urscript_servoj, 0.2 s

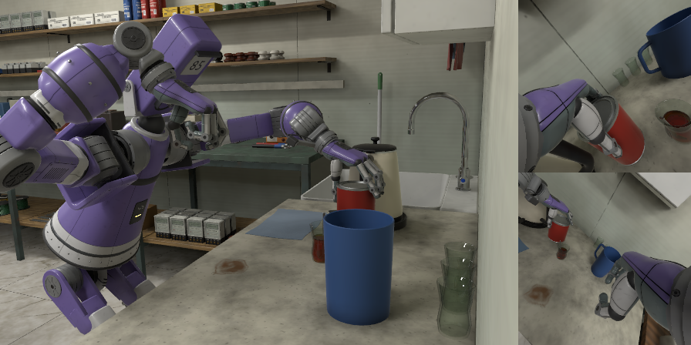R joints 152 74 -74 117 -80 94 -148, 420 -271 283, 0 1 -100, 97 25 0, 11, tips 17 28 106, 17 66 108, 6 43 74, -10 40 66. L joints 130 40 -91 102 57 -61 58, 631 75 132, 23 -6 -97, -94 25 -24, 91, tips 15 8 124, 21 -103 125, 4 -93 126, -12 -97 122. Torso joints 357. Camera 888 -1010 415, -42 89 -20, 91 42 -4
servoj([2.6555, 1.2981, -1.2966, 2.0499, -1.3938, 1.6349, -2.5774]) # right
rq_move(225) # right
set_thumb([0.017, 0.028, 0.106]) # right
set_index([0.017, 0.066, 0.108]) # right
set_middle([0.006, 0.043, 0.074]) # right
set_ring([-0.010, 0.040, 0.066]) # right
servoj([2.2715, 0.6920, -1.5875, 1.7819, 0.9892, -1.0624, 1.0102]) # left
rq_move(12) # left
set_thumb([0.015, 0.008, 0.124]) # left
set_index([0.021, -0.103, 0.125]) # left
set_middle([0.004, -0.093, 0.126]) # left
set_ring([-0.012, -0.097, 0.122]) # left
set_torso([0.357])

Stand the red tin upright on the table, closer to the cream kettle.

servoj([2.6529, 1.3018, -1.2980, 2.0527, -1.3941, 1.6311, -2.5784]) # right
rq_move(224) # right
set_thumb([0.017, 0.028, 0.107]) # right
set_index([0.018, 0.066, 0.108]) # right
set_middle([0.006, 0.044, 0.073]) # right
set_ring([-0.010, 0.040, 0.065]) # right
servoj([2.2625, 0.5398, -1.6084, 1.5359, 0.9429, -1.0837, 1.0671]) # left
rq_move(51) # left
set_thumb([0.016, -0.021, 0.127]) # left
set_index([0.020, -0.084, 0.129]) # left
set_middle([0.004, -0.089, 0.126]) # left
set_ring([-0.012, -0.098, 0.122]) # left
set_torso([0.358])
